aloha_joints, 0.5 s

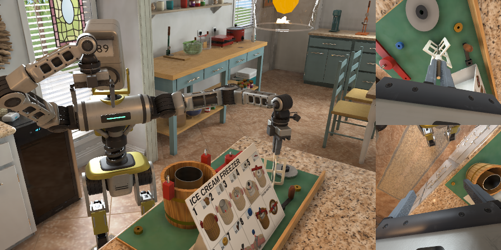R joints 132 26 -72 98 -43 115 -91, 267 -82 426, 0 0 -100, 0 100 0, 110. L joints 137 83 -129 71 -88 99 69, 367 601 179, 0 0 -100, 99 -12 0, 10. Torso joints 475. Base. Camera 1357 -123 824, -86 30 -41, 33 94 0
[2.397, 1.441, -2.250, 1.239, -1.528, 1.736, 1.213, 0.09, 2.309, 0.456, -1.256, 1.702, -0.743, 2.012, -1.586, 1.00, 0.475, 0.000, 0.000, 0.000]

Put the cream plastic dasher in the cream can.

[2.421, 1.414, -2.217, 1.211, -1.530, 1.795, 1.206, 0.00, 2.309, 0.457, -1.256, 1.703, -0.743, 2.012, -1.585, 1.00, 0.475, 0.000, 0.000, 0.000]
